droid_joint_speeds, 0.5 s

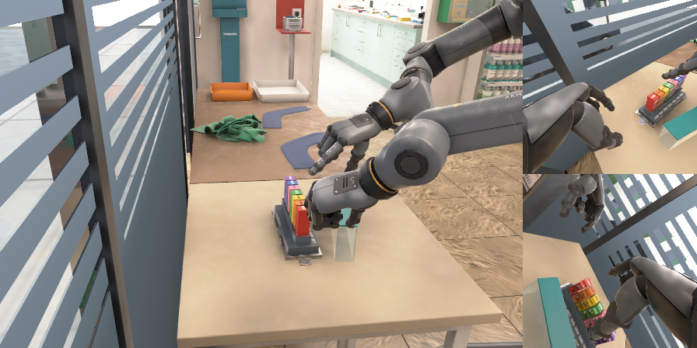R joints 50 34 -74 98 -2 -61 61, 621 22 184, 42 -15 -89, 82 48 31, 70, tips 17 -13 122, 29 104 124, 6 43 75, -13 41 66. L joints 61 69 -79 91 95 -25 26, 654 223 172, -9 -42 -90, -98 20 1, 28, tips 17 -16 123, 26 -77 125, 6 -44 75, -13 -40 66. Torso joints 757. Base. Camera 807 884 552, -4 -91 -40, -100 4 1

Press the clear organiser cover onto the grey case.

[-0.10, -0.18, 0.21, 0.02, 0.27, -0.48, 0.26, 0.28, 0.000, 0.000, 0.000, 0.000, 0.000, 0.000, 0.000, 0.000, 0.000, 0.000, 0.000, 0.000, 0.00, 0.00, 0.00, 0.00, 0.00, 0.00, 0.00, 0.71, 0.000, 0.000, 0.000, 0.000, 0.000, 0.000, 0.000, 0.000, 0.000, 0.000, 0.000, 0.000, 0.000, 0.000, 0.000, 0.000]
